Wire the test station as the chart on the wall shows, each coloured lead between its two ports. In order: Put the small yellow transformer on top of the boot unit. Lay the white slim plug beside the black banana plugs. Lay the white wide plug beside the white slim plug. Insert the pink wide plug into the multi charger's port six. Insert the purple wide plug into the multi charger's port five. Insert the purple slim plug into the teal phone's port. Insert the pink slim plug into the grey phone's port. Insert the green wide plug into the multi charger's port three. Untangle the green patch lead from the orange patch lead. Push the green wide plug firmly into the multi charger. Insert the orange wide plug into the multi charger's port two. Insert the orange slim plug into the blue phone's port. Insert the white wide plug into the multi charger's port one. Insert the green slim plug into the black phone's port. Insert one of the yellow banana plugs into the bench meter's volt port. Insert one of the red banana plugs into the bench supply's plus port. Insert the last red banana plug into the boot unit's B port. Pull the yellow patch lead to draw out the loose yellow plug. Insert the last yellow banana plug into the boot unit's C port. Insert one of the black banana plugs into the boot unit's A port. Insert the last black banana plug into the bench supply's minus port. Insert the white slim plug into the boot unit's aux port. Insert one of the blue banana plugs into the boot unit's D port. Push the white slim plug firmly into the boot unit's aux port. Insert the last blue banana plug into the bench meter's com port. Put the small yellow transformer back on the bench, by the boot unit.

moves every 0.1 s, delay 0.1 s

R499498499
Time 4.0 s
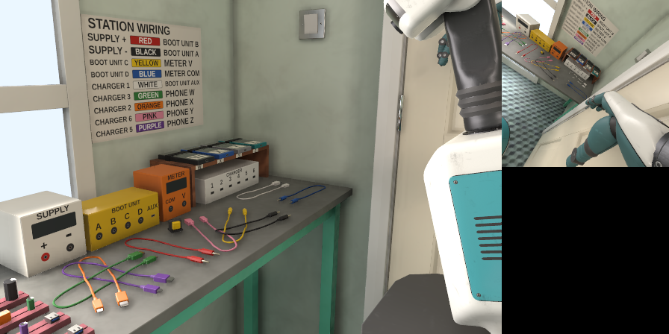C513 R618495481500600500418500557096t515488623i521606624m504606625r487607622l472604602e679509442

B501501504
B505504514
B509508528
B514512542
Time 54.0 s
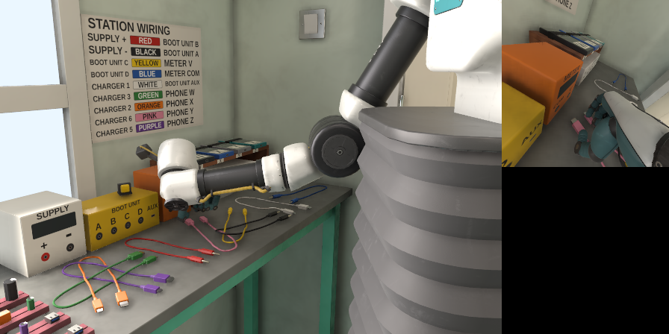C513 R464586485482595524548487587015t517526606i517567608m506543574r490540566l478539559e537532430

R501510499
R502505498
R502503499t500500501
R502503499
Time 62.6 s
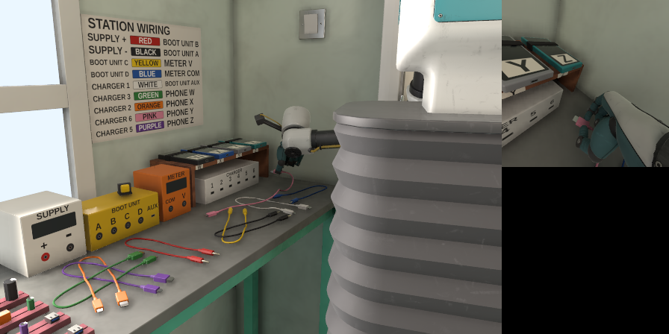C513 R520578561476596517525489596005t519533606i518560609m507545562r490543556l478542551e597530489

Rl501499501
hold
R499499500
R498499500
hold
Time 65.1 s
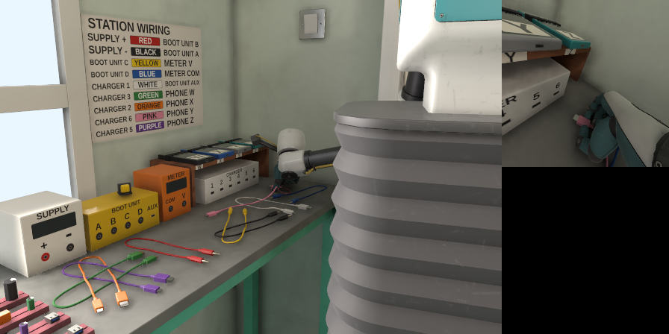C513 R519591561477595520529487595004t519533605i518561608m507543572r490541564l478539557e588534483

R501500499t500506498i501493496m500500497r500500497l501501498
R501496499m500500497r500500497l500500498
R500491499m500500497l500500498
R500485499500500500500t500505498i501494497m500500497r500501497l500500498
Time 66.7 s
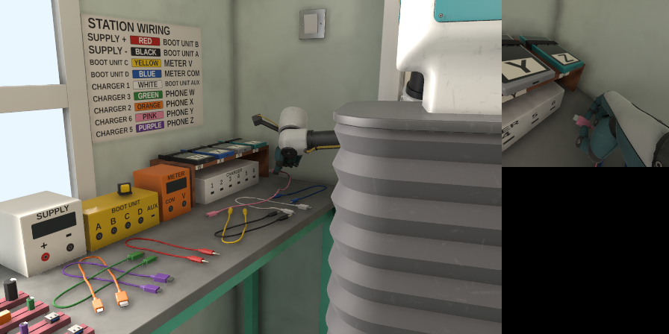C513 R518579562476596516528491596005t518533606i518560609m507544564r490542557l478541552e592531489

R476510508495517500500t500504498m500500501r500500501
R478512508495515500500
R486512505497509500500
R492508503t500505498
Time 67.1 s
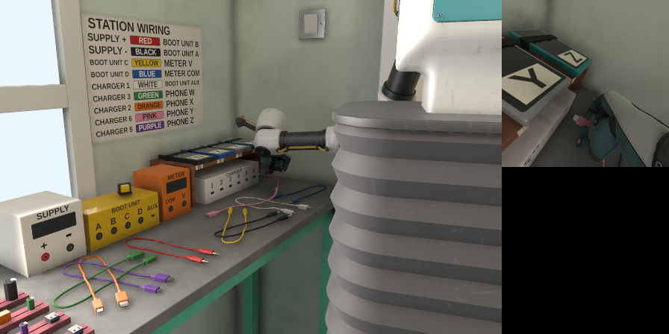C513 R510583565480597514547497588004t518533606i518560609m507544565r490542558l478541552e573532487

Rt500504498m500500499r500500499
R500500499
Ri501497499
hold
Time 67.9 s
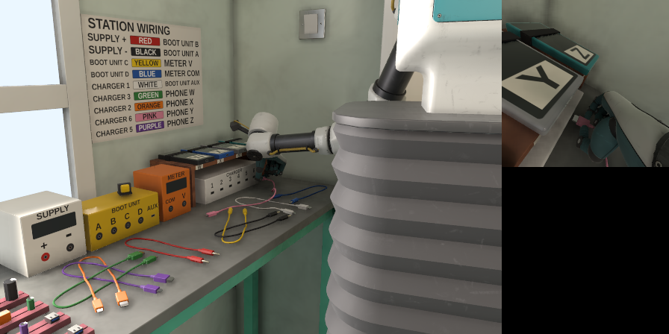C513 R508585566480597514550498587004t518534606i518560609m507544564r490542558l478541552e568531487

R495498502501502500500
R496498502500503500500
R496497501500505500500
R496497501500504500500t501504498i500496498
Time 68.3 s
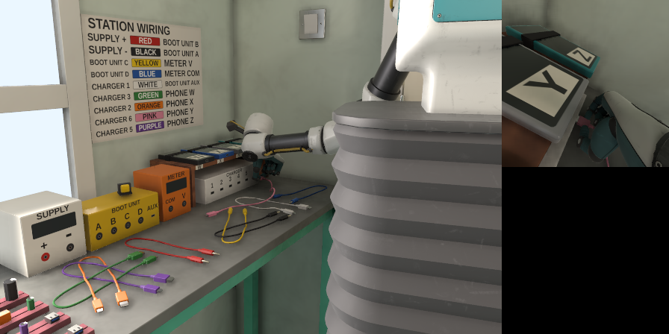C513 R506585567481597516554496584004t517534605i518561609m507544564r490542558l478541552e564530487

R497498500t502505498i500495498r500501499l500500499
Rt502506497i501494497m500500499
Rt502507497i501493497l500501499
hold
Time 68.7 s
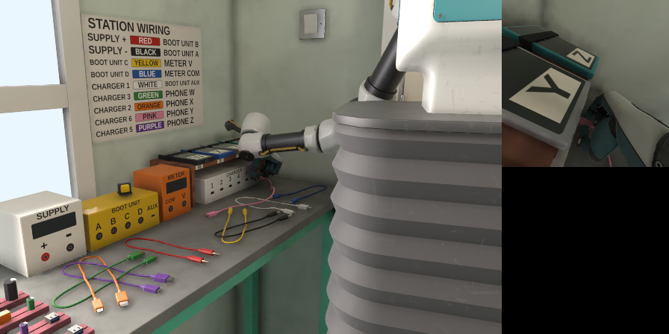C513 R505585568482597517557496582004t518534605i518561609m507544564r490543557l478541552e562530487

Rt502508496i501492496m500501499r500500499
R498498500500501500500t503513493i503488493m500501500
R497498501500502500500t503520489i504481488m500500501r500500501l501499501
R496498502500503500500t504522487i505479486r500500501l501500500
R494498503500504500500i504478485m500500499r500500499
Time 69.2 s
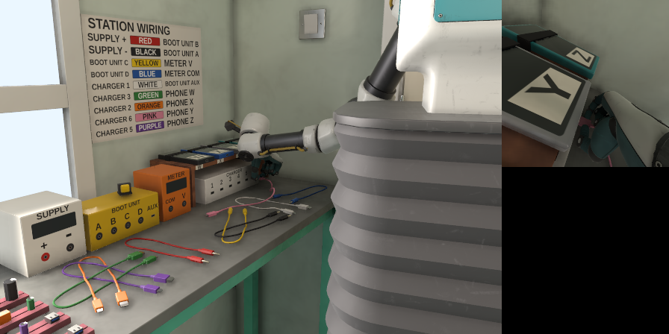C513 R505585568483597517558496581004t517535605i519561609m507545564r490543557l478541552e561529487

R494498503t505522486
hold
R496497502501500501500
hold
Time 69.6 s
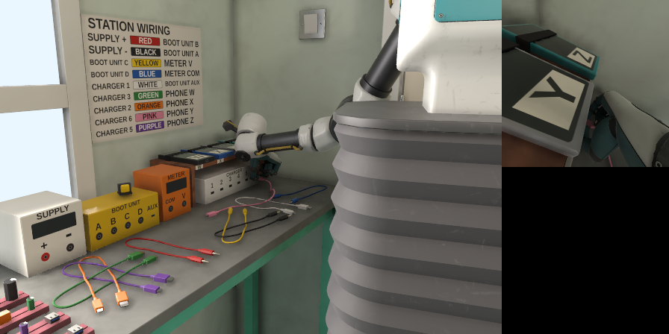C513 R505586568484597517561496579004t516535605i518561609m507545563r490543556l478542551e558528487

hold
hold
R497497501t503513493i502486493
R498497500t500501499i500498499
R499498500t500498500i500502500
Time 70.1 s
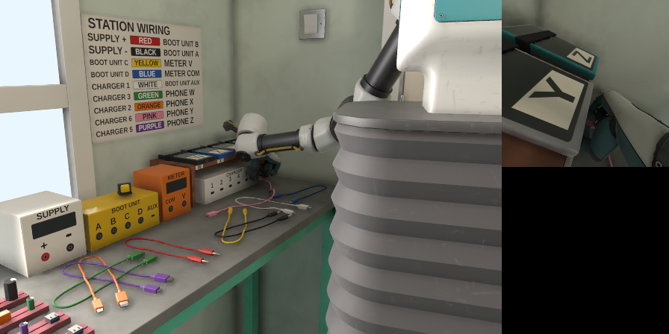C513 R505586568483597518561496579004t516535605i518561609m507545563r490543556l478542551e558528487

R502498498t500495502i500504500
R509499493504497499500t500496501
R515500489507494498500i499503500m500500501r500500501
R513500490506495498500t501499499i500501499m500499505r500497503l500500503
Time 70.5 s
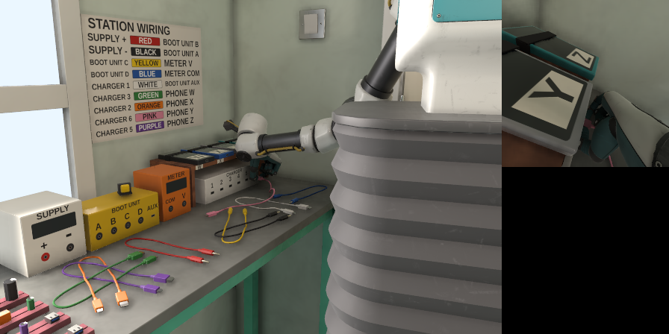C513 R505585568483597519560495580009t516531606i518564609m507545563r490543556l478542551e561530487

Rt501499500m500499506r500498506l501498505
R501498498501499500500i500499499m500500506r500499504l500499503
Rt501504500i501494499m499499507r500500507l500498506
R500499499t501505500
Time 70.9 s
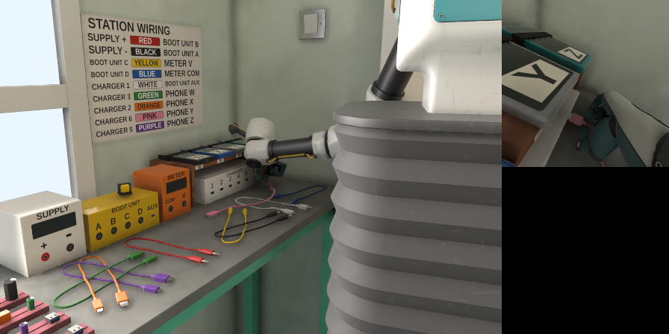C513 R509586566483596524556489582011t517530606i517565608m507544569r490540561l479540555e566532484

Ri501495500
Ri500495500
Ri500495500
Rt500501501i501495500
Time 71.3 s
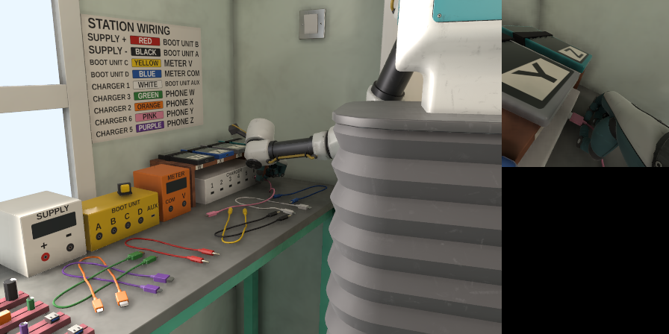C513 R509586566483596524556489582002t518534606i518559608m506543574r490540566l478539560e567532484

Rt500502501i501495500
Rt500503500i501495499
Rt500504499i500499499
Rt500499499i500499499
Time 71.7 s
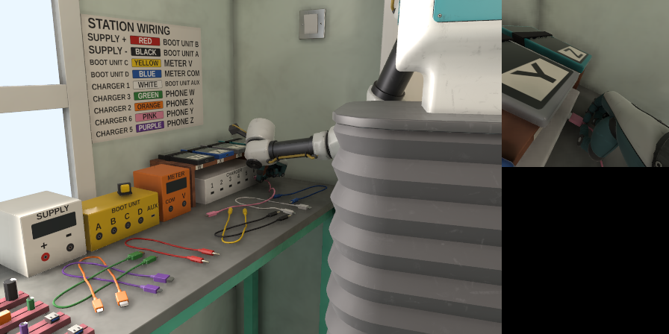C513 R509586566483596524556489582000t518536607i519554608m506543574r490540566l478539560e567532484

Rt500504497i501494497m500501499r500500499l501500499
Rt500502498i500495498m500500498r500500498l501500498
Rt500503499
Rt500504498i501495497m500500498r500500498l500500498
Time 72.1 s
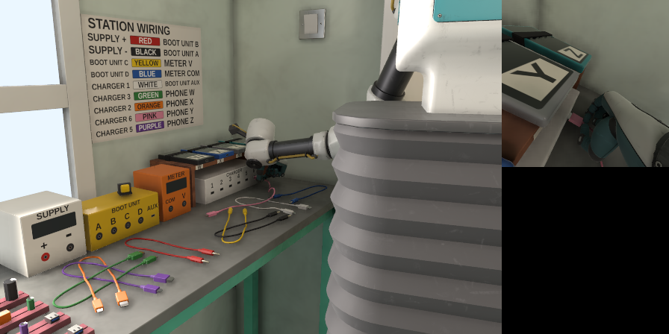C513 R509586566483596524556489582000t518537606i519553608m506544573r490540565l479539559e567532484

R499498500t500505498i501494497m500500498r500501498
R497498501500501500500m500500497r500500497l500500498
R495498502500502500500t501506497i502493496r500500497l500501498
R493498503500502500500t501507497m500500497r500501498l500501498
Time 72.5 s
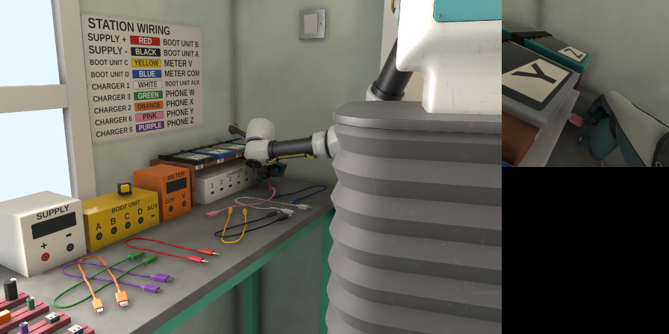C513 R509586566483596524556489582000t517537606i519552608m506543569r490540562l479539556e566532484

R491497504500502500500i501492495m500501498r500501498
R488496504501502501500t501508496i499491494
R487496503501502501500t502509496i500490494
Rt502509495
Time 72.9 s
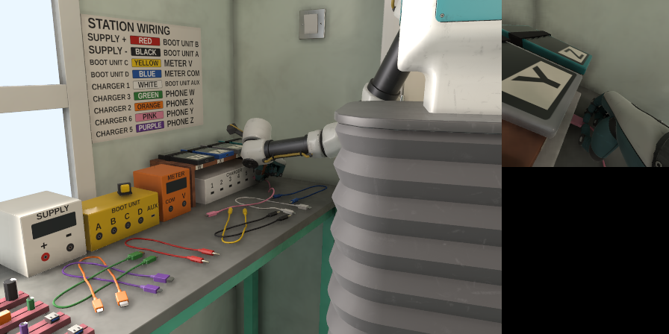C513 R508586567485596524560489580000t517537606i521553608m506544567r490541560l478540555e563531485

Rt502510495i501489493
hold
Rt503511494i502488492
hold
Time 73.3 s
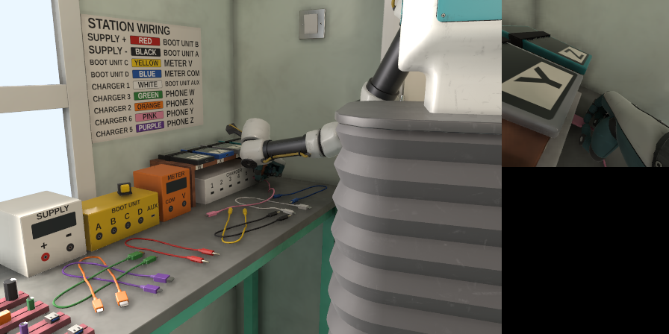C513 R508586567485596525560489579000t516538606i519553608m506544567r490541560l478540555e561531485

Ri502487492
R494495501t502507496i501493495m500500502r500500501l501500501
R497495498t502498499i500504498m500499505r500498503l501499503
R498495498t501492501i499511500m500500506r500498504
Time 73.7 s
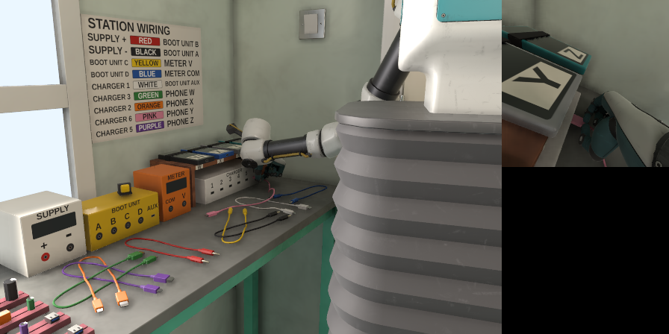C513 R508586567484596525560489579000t517538606i520553608m506544568r490541560l479540555e562531485

R498495498t501490502i499512500m500500505l500499503
R500491498t500491502i498511500r500500502
R503486497t500494500i498509500r500500502l500500502
R508482491500499499500t500495500i498506500
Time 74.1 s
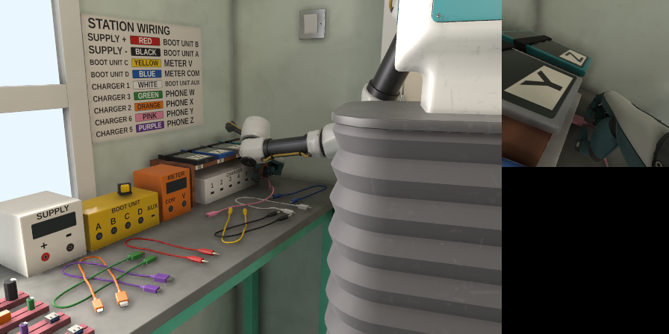C513 R507584566484595525560489580012t517528607i518567607m506544574r490539564l479539559e563531484

R509479482500495500500i499502500r500501501
R502477470500486500500t499498500
R493476461500478500500
R485480458500472499500
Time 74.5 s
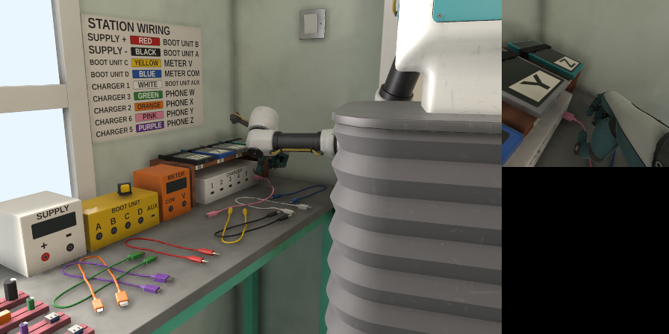C513 R509576558481595523550489586018t517524607i517570607m506544574r491540566l479539560e572534483

R481485461500470500500
R479490465500468500500
R480493468500469500500
R481496468499469500500
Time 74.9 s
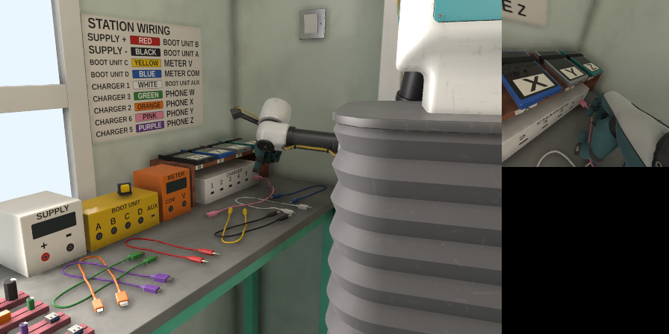C513 R502571543474596514512489599018t517524607i517570607m506544574r491540566l479539560e582537476

R482498467499469500500
R482499467500469500500
R481501467500469501500
R478503465500468501500
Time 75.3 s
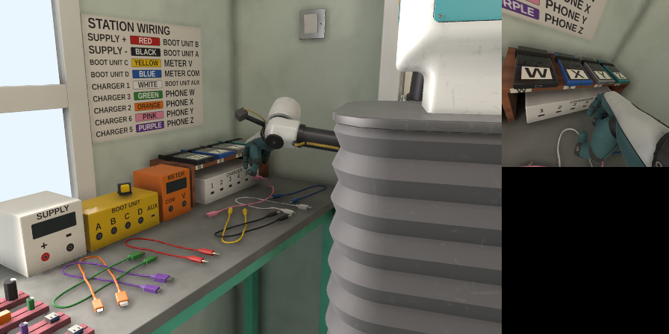C513 R495571530471596502471489595018t517524607i517570607m506544574r491540566l479539560e588538472

R476505463499469500500
R476507462499472500500
R478507465499476500500
R483506472500483500500
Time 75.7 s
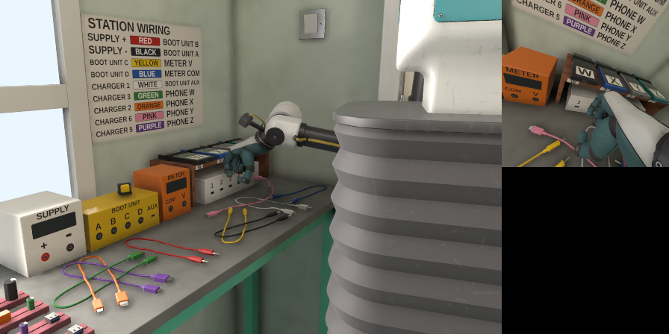C513 R487573515473596491437490577018t517524607i517570607m506544574r491540566l479539560e588539468

R489504481500490500500
R494501490
R498500496499498501500
hold
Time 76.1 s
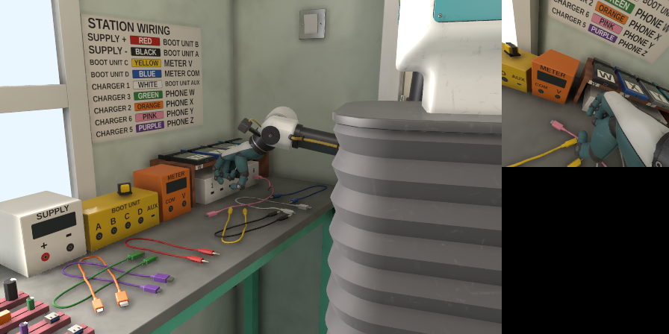C513 R483575509474596487428490568018t517524607i517570607m506544574r491540566l479539560e585540463

R500499500500500500500
hold
hold
hold
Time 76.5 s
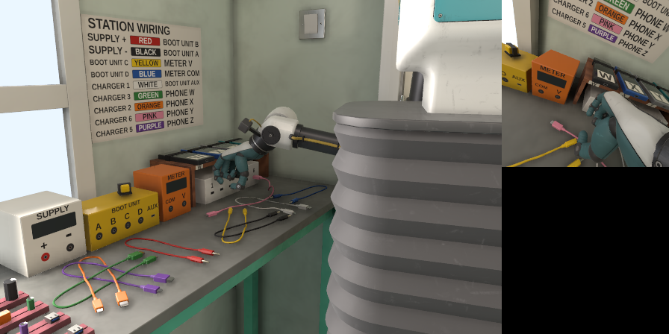C513 R483575509474596487427489568018t517524607i517570607m506544574r491540566l479539560e586540464

B499502505
B495509519
B490517537
B486523550
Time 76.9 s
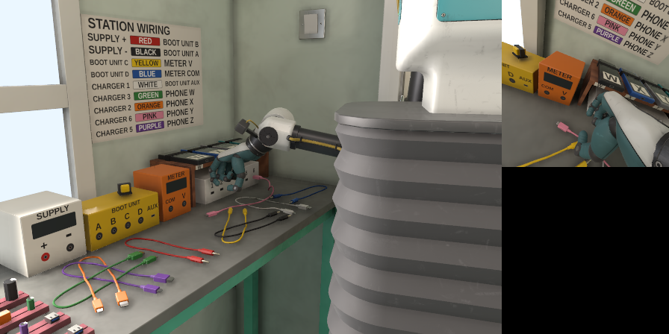C513 R480575504475596486425490565018t517524607i517570607m506544574r491540566l479539560e584540462

B485524552
B487521544
B493513527
hold
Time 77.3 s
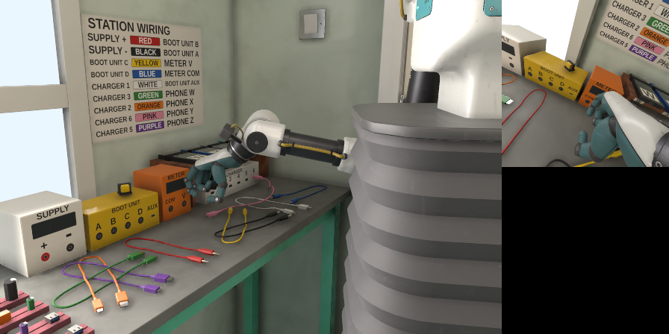C513 R470574478477596483417489554018t517524607i517570607m506544574r491540566l479539560e579540453

hold
hold
hold
hold
